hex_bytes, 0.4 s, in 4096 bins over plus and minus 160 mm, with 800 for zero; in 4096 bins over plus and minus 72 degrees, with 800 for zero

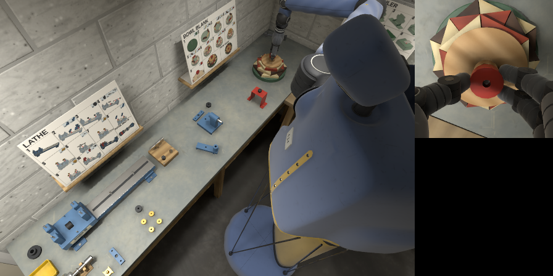R 430 1114 1352, 0 100 0, 28 0 96, 33, tips 0 -27 175, 15 28 178, -15 29 178. Base. Camera 2106, 0 84 54, 100 0 0

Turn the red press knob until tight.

8017FF8087FE7FD81EC2580074582A8008A78238008BA82A800800800
